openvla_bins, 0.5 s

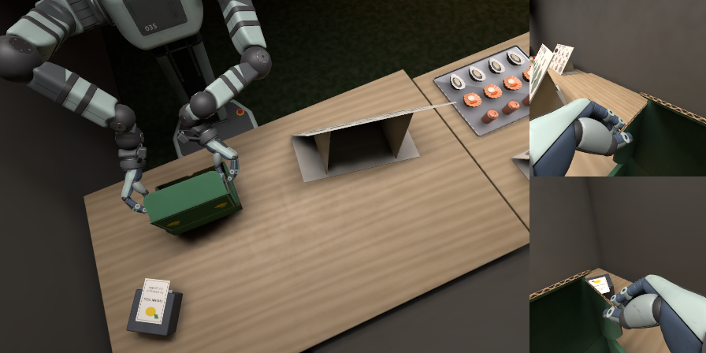R -323 88 805, 62 72 30, -69 69 -22, 0, tips 15 35 105, 19 47 107, 4 45 105, -10 46 101. L -111 8 823, -2 97 24, -100 -4 9, 0, tips 15 -34 104, 18 -47 105, 4 -44 104, -11 -46 102. Base. Camera 1732, -6 -36 -93

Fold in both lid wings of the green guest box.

135 126 129 128 129 129 0 126 128 127 128 125 126 128 128 128 128 128 128 121 130 127 128 128 126 0 127 128 128 128 127 128 128 128 128 128 129 128 128 128 128
